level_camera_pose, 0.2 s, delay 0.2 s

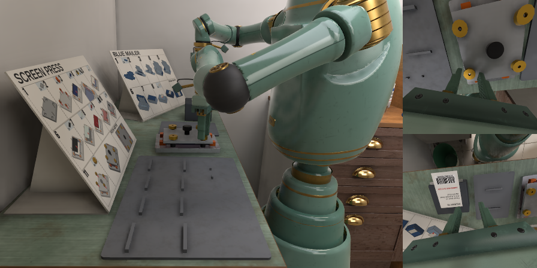R 8 172 1177, 0 100 0, 19 0 -98, 40. L 20 275 851, 0 100 -1, 30 1 95, 37. Base. Camera 334, 2 31 95, 100 -5 0
R502543544500600500519500402040 L505569463500600499530501595037 B500500500

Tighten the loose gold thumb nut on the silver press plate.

L505569463500600499530500595037
